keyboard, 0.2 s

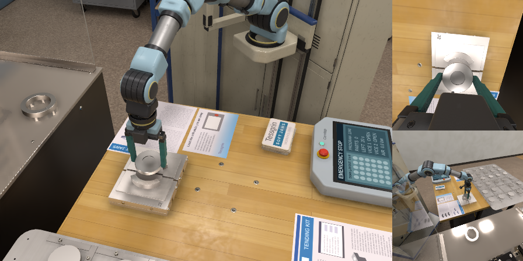R -134 760 728, 0 100 0, -97 0 25, 75. Camera 847, 0 67 74, 100 1 0

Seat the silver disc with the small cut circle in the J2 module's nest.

> a6 f4 w2 x11
